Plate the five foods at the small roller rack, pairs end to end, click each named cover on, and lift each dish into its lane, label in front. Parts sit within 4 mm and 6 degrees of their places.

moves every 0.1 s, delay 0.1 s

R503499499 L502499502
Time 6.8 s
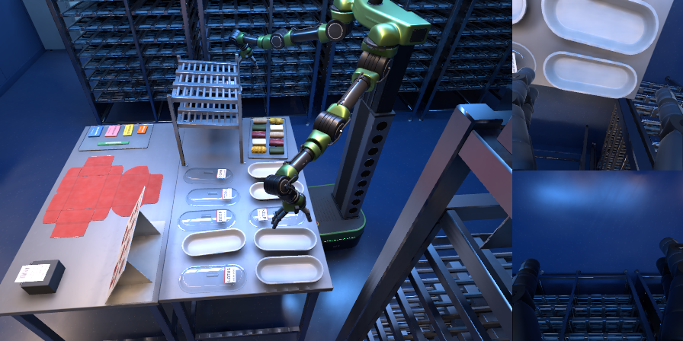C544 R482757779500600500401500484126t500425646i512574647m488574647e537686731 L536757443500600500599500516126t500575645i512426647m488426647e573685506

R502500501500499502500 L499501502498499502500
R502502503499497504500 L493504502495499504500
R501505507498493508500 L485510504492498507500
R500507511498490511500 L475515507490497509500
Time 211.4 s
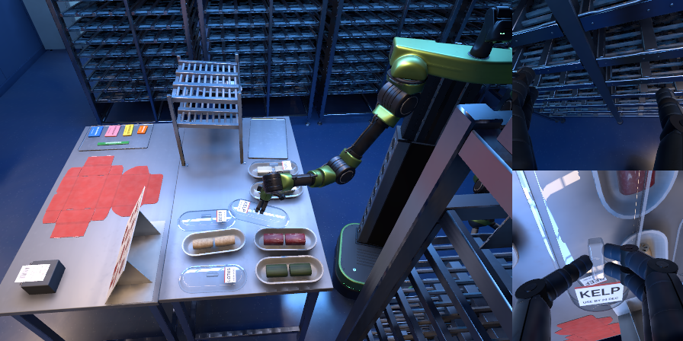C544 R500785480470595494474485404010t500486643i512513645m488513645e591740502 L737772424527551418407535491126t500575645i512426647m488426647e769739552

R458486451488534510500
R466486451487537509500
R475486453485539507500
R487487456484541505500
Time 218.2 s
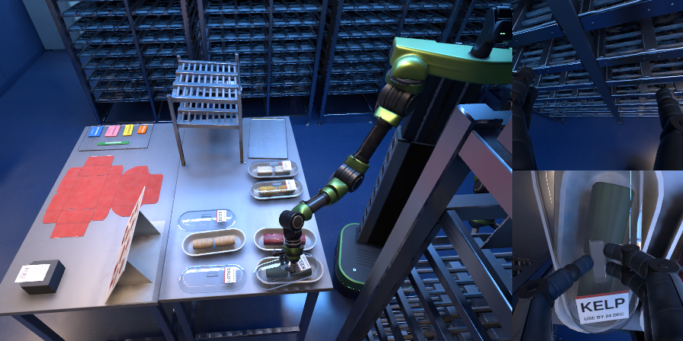C544 R532802419486599500469496595010t500488644i512514646m488514646e601742491 L737772424527551418407535491126t500575645i512426647m488426647e769739552

R501493501t500527484
R501494501i500476488m500476488
hold
hold
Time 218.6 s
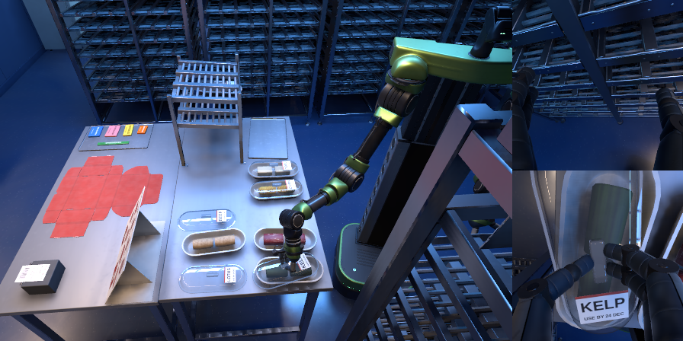C544 R532801419486599500469496595009t500488643i512514646m488514646e601742491 L737772424527551418407535491126t500575645i512426647m488426647e769739552

R501498500
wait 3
R501491501
R502483501501502500500
R505477503500507500500
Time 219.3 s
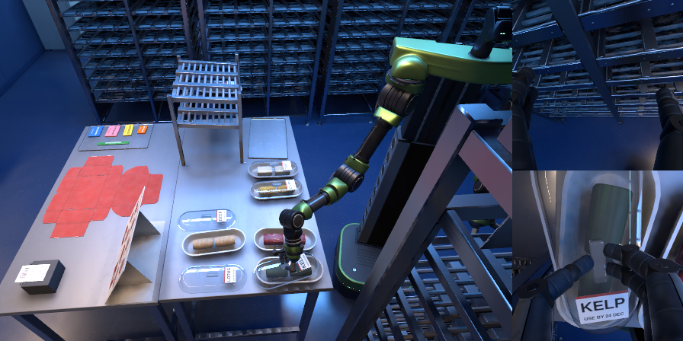C544 R532800419486599500469496595009t500488643i512514646m488514646e601742491 L737772424527551418407535491126t500575645i512426647m488426647e769739552

R509476504500513500500
R511480506500517500500
R512484506500518501500
R510489505500515500500
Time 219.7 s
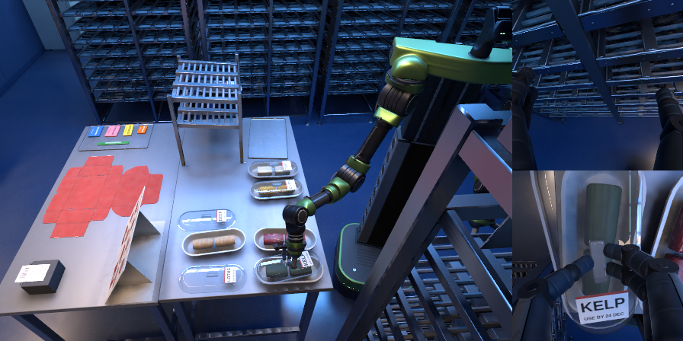C544 R535793420486599502483495598009t500488643i512514646m488514646e605745493 L737772424527551418407535491126t500575645i512426647m488426647e769739552

R508492504500512500500
hold
Rt500526485m500475488
R502499501
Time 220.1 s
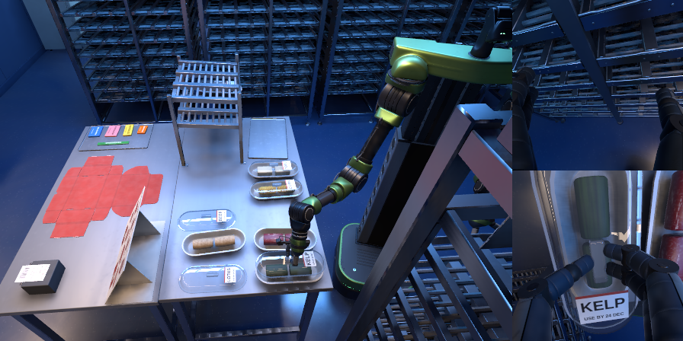C544 R537791421487599504495495600009t500488643i512514646m488514646e607746494 L737772424527551418407535491126t500575645i512426647m488426647e769739552

hold
hold
hold
R500504501501500500500
R500510500502500501500
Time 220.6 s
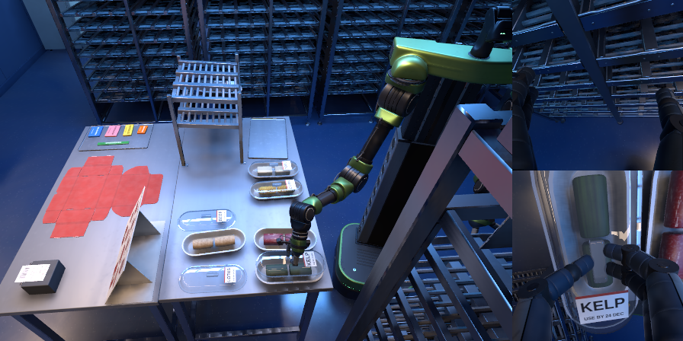C544 R537791421487599504496495600009t500488644i512514646m488514646e607746494 L737772424527551418407535491126t500575645i512426647m488426647e769739552

R500519500503500501500
R500524500
R500523500
R501518501
